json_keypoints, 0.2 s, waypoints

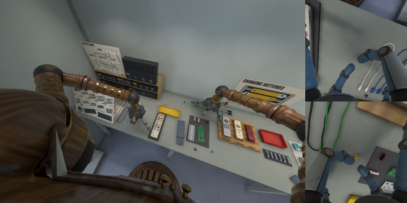R 740 -256 40, 0 1 -100, -90 44 0, 17, tips 0 -19 163, 144 0 159, 0 18 163, -146 0 158. L 463 288 56, 1 0 -100, -89 45 -1, 17, tips 0 18 163, 146 0 157, 0 -18 163, -145 0 158. Base. Head 20 52. Camera 108 27 837, 58 21 -79, 34 -94 0
{"right": {"points": [740.1, -257.2, 160.0, 756.8, -264.4, 40.0, 723.4, -247.9, 40.1], "thumb": [0.0, -18.7, 163.0], "index": [144.4, -0.2, 159.1], "middle": [0.4, 18.2, 162.6], "ring": [-145.8, 0.1, 157.6]}, "left": {"points": [462.2, 287.4, 176.0, 446.6, 296.0, 55.8, 479.7, 279.1, 56.1], "thumb": [0.0, 18.4, 163.3], "index": [146.0, 0.0, 157.4], "middle": [-0.3, -18.3, 163.3], "ring": [-145.5, 0.0, 157.9]}, "base": [0.0, 0.0, 0.000], "head": [0.349, 0.900]}

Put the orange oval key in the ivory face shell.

{"right": {"points": [740.0, -257.0, 159.7, 756.6, -264.2, 39.7, 723.5, -247.8, 39.8], "thumb": [0.0, -18.7, 162.9], "index": [146.1, -0.2, 158.1], "middle": [0.4, 18.3, 162.6], "ring": [-145.7, 0.1, 157.7]}, "left": {"points": [450.1, 322.1, 168.7, 433.7, 330.3, 48.6, 466.6, 312.8, 48.7], "thumb": [0.0, 18.5, 163.3], "index": [145.8, 0.0, 158.1], "middle": [-0.3, -18.5, 163.2], "ring": [-144.9, 0.0, 158.0]}, "base": [-0.1, 0.0, 0.000], "head": [0.347, 0.900]}
